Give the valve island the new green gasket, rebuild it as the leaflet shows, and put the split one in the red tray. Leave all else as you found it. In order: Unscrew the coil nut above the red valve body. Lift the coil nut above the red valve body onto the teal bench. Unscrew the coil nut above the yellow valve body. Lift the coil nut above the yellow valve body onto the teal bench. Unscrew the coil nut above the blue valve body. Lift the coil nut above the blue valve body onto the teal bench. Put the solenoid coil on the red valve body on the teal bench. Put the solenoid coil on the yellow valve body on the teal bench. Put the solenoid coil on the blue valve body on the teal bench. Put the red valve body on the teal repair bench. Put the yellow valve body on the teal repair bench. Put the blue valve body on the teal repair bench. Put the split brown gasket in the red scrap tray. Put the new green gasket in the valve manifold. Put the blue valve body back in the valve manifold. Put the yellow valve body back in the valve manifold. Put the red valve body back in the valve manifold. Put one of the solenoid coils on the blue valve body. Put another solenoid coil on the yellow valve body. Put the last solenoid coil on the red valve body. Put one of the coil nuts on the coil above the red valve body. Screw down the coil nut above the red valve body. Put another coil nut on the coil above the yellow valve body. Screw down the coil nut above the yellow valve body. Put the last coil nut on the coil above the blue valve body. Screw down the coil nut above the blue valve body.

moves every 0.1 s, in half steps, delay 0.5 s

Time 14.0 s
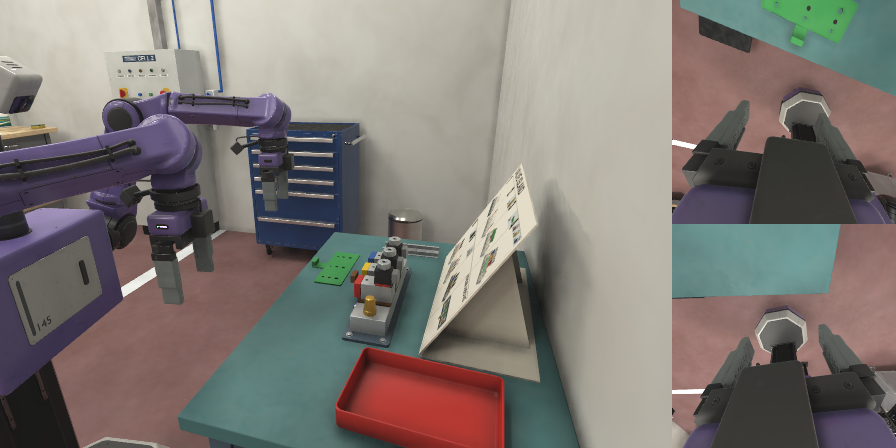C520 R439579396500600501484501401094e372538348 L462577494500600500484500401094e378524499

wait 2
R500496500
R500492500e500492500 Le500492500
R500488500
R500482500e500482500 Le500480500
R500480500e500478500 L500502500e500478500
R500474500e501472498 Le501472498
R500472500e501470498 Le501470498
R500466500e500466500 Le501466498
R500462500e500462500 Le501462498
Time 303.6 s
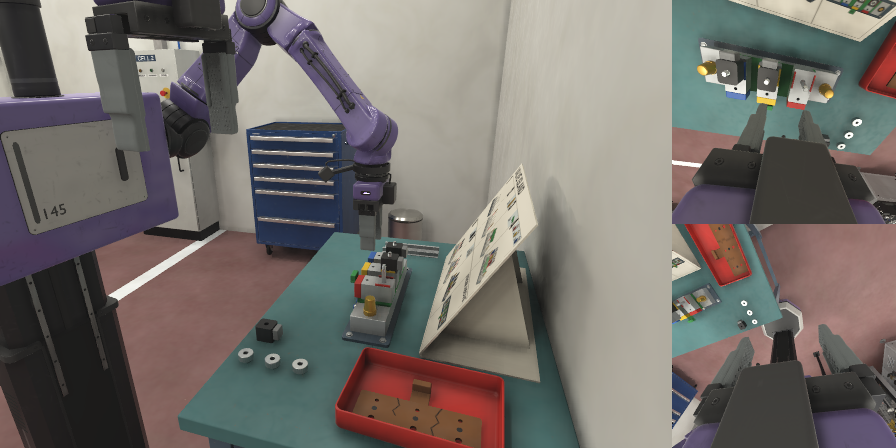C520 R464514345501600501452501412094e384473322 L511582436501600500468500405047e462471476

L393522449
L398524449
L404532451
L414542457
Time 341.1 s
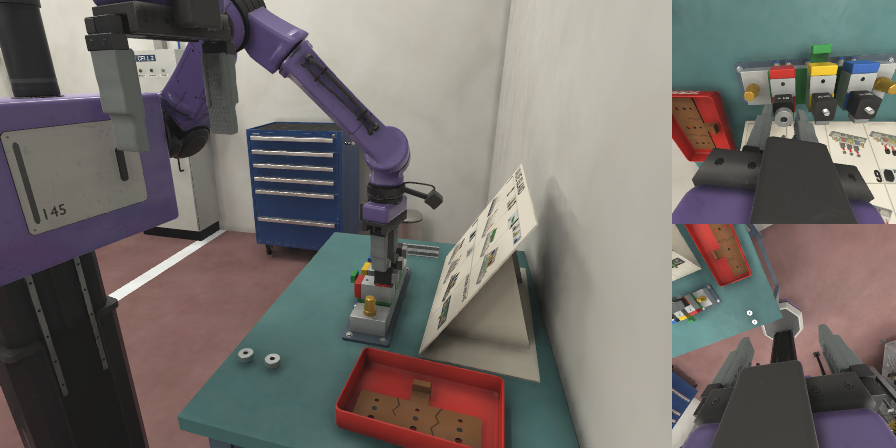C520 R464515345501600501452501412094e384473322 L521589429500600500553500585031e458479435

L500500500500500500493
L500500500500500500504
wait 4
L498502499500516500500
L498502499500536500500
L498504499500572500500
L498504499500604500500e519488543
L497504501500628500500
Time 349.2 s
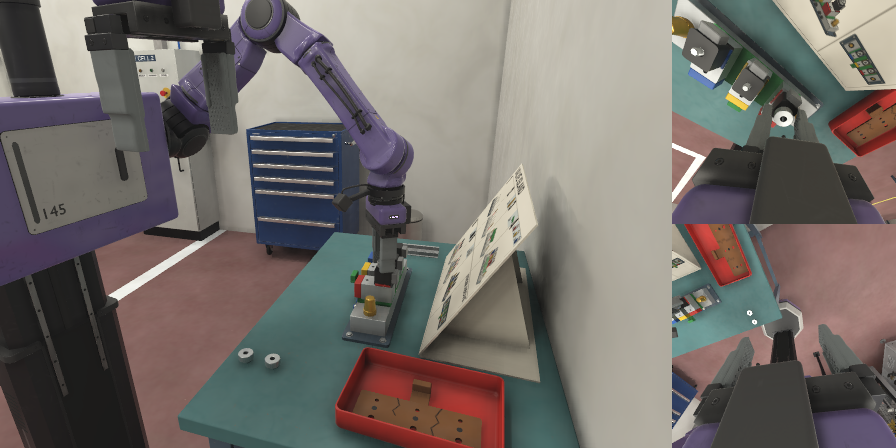C520 R464514345501600501452501412094e384473322 L521590428500600500538500407034e468477460

L500500500500366500500
L500500500501364498500
L500500500501364498500
L500500500500364500500
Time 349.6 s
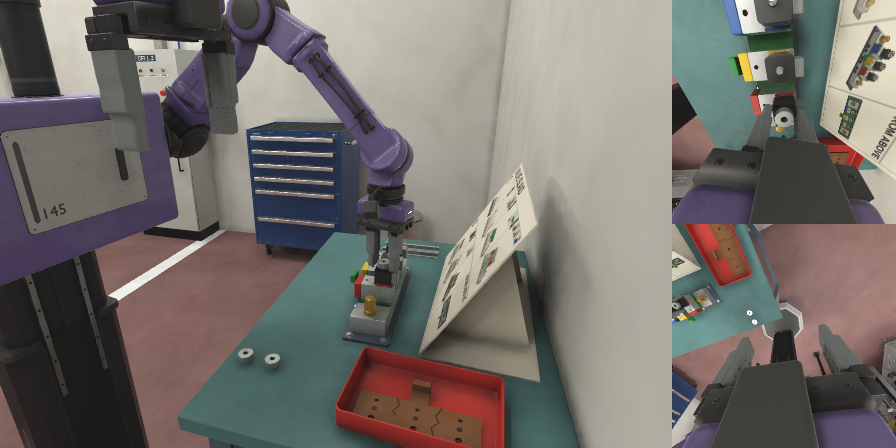C520 R464515345501600501452501412094e384473322 L521590428500600500592500461034e464476450

L500500500500372500500
L500500500500410500500
L500500500500450500500
hold
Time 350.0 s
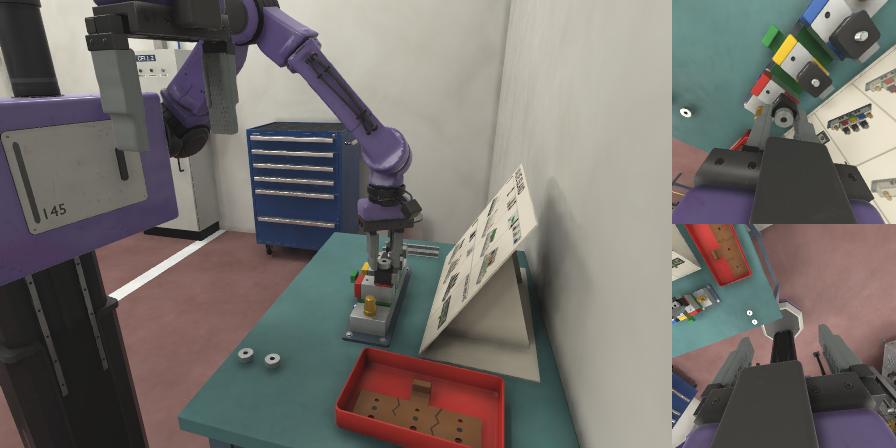C520 R464515345501600501452501412094e384473322 L521590429500600500596500527034e462477443

hold
hold
hold
L500500500500502500493
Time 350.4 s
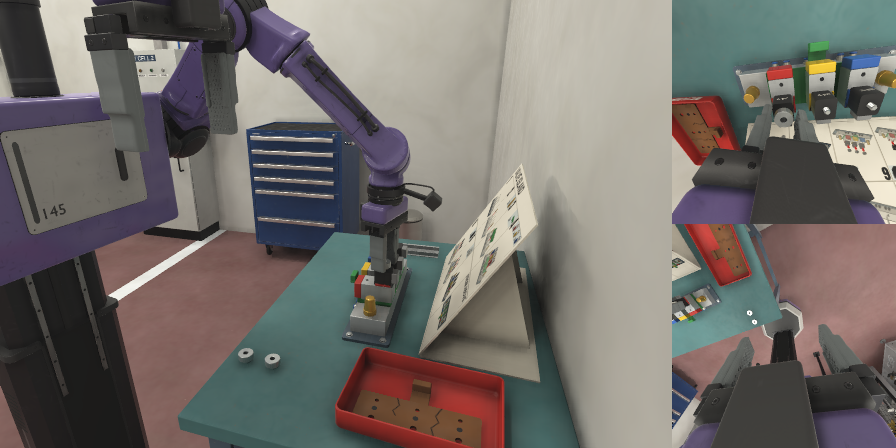C520 R464515345501600501452501412094e384473322 L521590429500600500554500584034e458479436

hold
L500500500500500500493
hold
L500500500500500500493
hold
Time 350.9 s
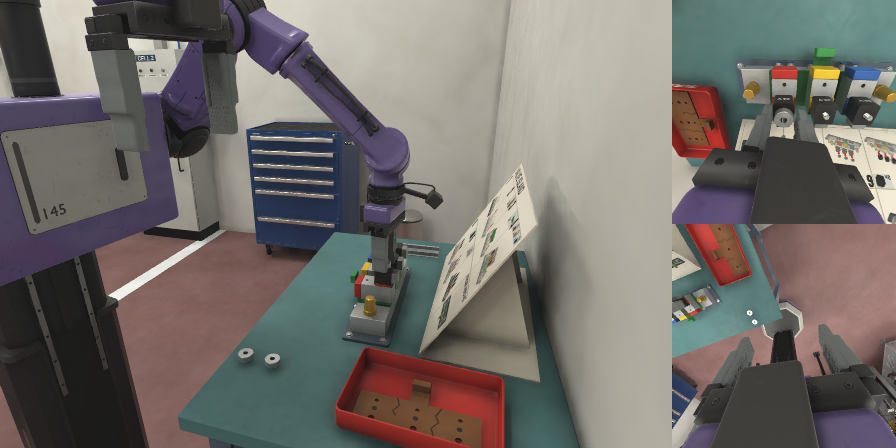C520 R464515345501600501452501412094e384473322 L521590429500600500547500588034e458479435

hold
hold
L500502500500516500500
L498502499500536500500
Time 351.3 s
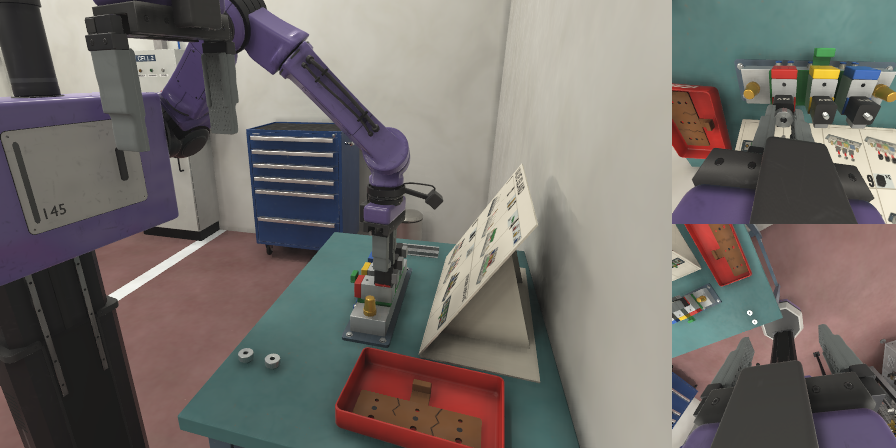C520 R464515345501600501452501412094e384473322 L521590429500600500547500588025e458479435

L498502499500572500500
L500502500500606500500e518488542
L500502500500630500500
L498502499500640500500
L498502499500642500500
L498502499499642502500
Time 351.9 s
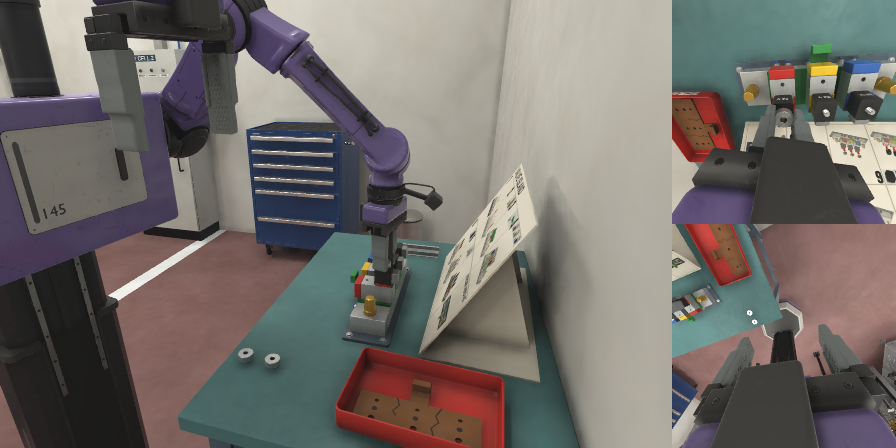C520 R464514345501600501452501412094e384473322 L521590429500600500558500582025e458479436

L498502499499642502500
L498502499499644502500e526500568
L498502499499644502500
L498502499499644502500
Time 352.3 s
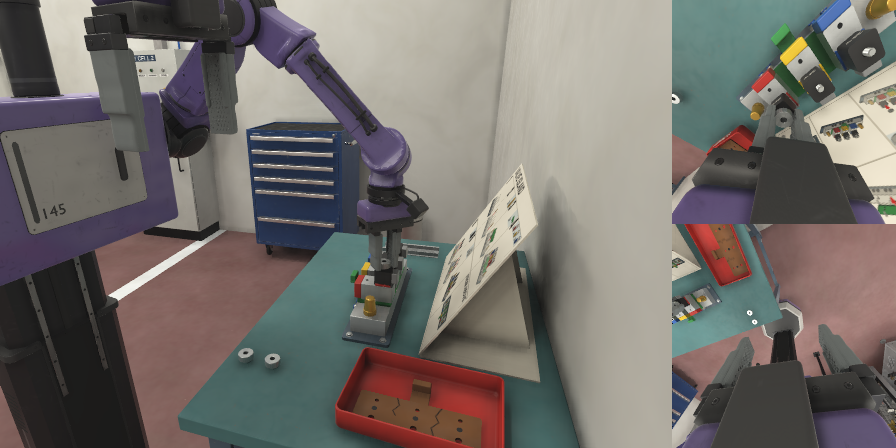C520 R464515345501600501452501412094e384473322 L521590429500600501597499524025e461477443

L498502499499642502500
L498502499499642502500
L498502499499642502500e527520570
L498502499499642502500
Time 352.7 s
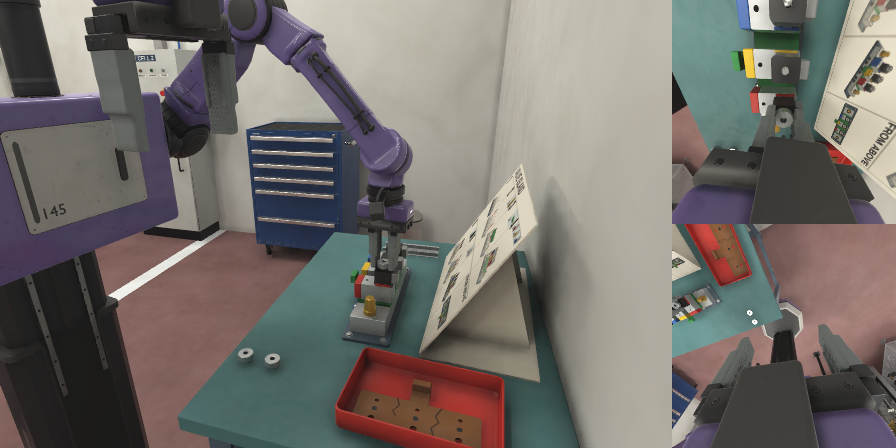C520 R464515345501600501452501412094e384473322 L521590428501600501584499445025e465476451

L497500501500644500500
L497500501500644500500e525532567
L497500501500642500500
L497500501502642501500
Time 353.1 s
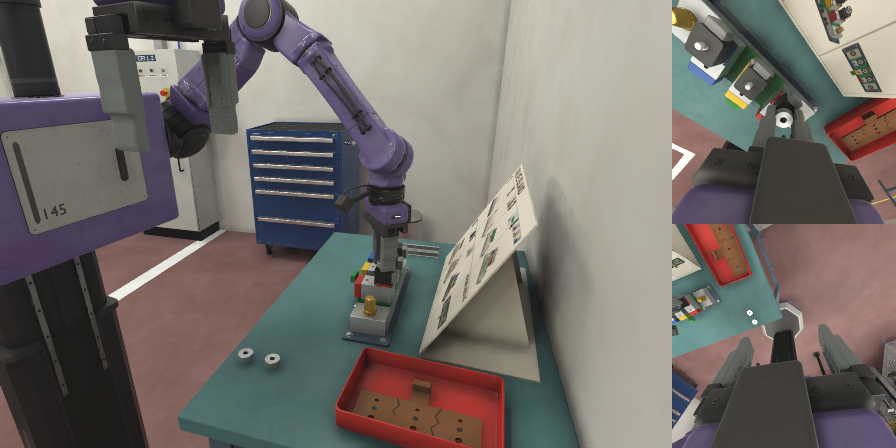C520 R464515345501600501452501412094e384473322 L521590429501600500517500401025e469478462

L497500501502642501500e522544558
L497500501500642500500
L498500499499642502500
L498500499499642502500
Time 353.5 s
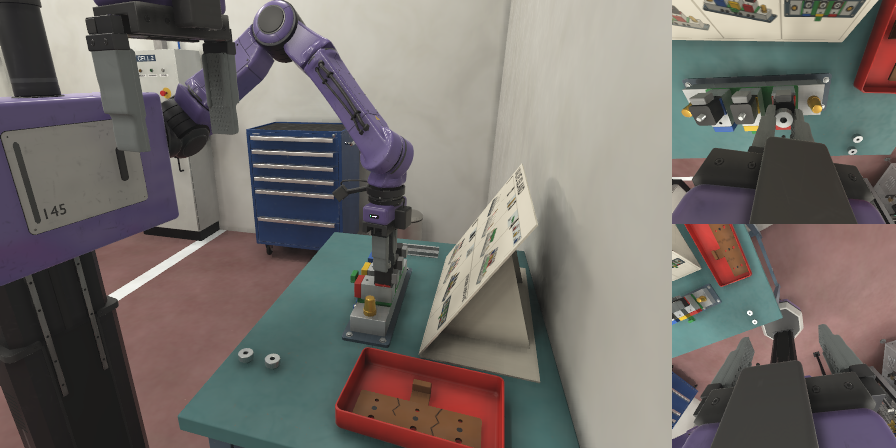C520 R464515345501600501452501412094e384473322 L521590429500600499431500427025e474483476

L500500500499642502500
L500500500500636500500e511544538
L500500500500598500500
hold
